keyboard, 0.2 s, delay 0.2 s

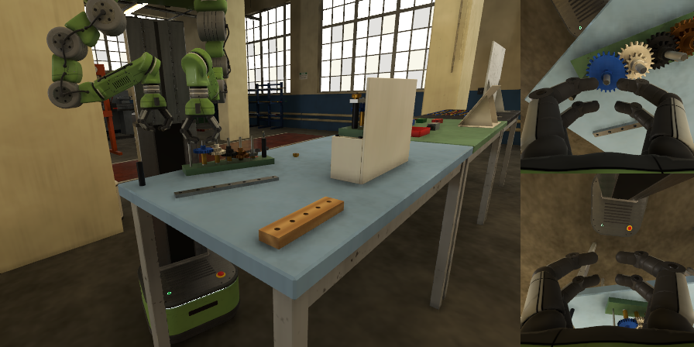R -422 136 1155, 0 100 0, 79 0 61, 22, tips 18 -19 131, 18 19 130, -18 19 130, -18 -19 130. L -201 156 958, -2 100 2, 100 2 5, 22, tips 18 19 131, 18 -19 131, -18 -19 130, -18 19 130. Base. Camera 1118, -1 27 96, 100 3 0

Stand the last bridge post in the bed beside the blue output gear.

L> a1 r12
